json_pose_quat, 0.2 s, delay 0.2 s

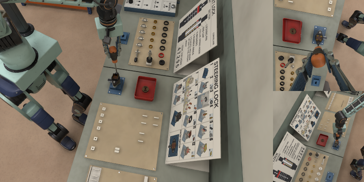R 374 224 1045, -1 1 -100, -71 -70 0, 31. Base. Camera 762 -244 1768, -24 42 -87, 87 50 0
{"arm": {"position": [0.374, 0.224, 1.045], "rotation": [0.005, -0.923, 0.385, 0.006], "gripper": 0.031}, "base": [0.000, 0.000, 0.000]}

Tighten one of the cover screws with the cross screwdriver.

{"arm": {"position": [0.372, 0.224, 1.042], "rotation": [0.000, -0.643, 0.766, 0.002], "gripper": 0.022}}
